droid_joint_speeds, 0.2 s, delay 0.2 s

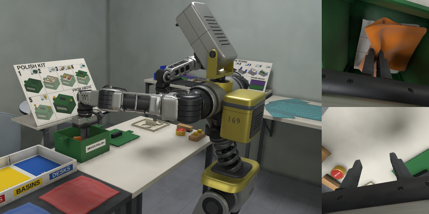R joints 111 34 -109 116 -77 77 -77, 370 -103 148, 0 0 -100, 42 91 0, 60. L joints 88 17 -104 45 -82 77 -152, 608 176 56, 3 0 -100, 0 100 0, 7. Torso joints 429. Base. Camera -426 1092 610, 54 -80 -27, -82 -57 4

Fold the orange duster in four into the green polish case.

[0.00, 0.00, 0.00, 0.00, 0.00, 0.00, 0.00, 0.46, -0.04, -0.08, 0.00, -0.05, -0.01, -0.03, 0.03, 0.94, 0.000, 0.000, 0.000, 0.00]
